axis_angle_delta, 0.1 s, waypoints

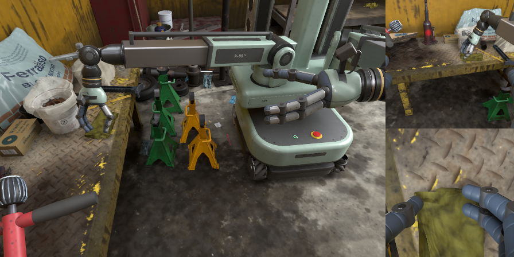R 292 -866 490, 36 -16 -92, -17 -98 10, 43, tips 0 -38 146, 12 22 147, -12 22 147. L 540 -370 759, -27 -95 -18, -96 28 0, 126, tips 0 75 145, 12 -74 147, -12 -74 147. Camera 916 -546 1024, -73 3 -68, 8 100 -4

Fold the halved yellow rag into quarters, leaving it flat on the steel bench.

right position: -0.1 -0.1 -0.8; gripper: 4.2; thumb: 0.0 0.1 0.0; index: 0.0 0.0 0.0; middle: 0.0 0.0 0.0
left position: 0.0 0.0 0.0; rotation: 0.59 0.65 0.48 0.5
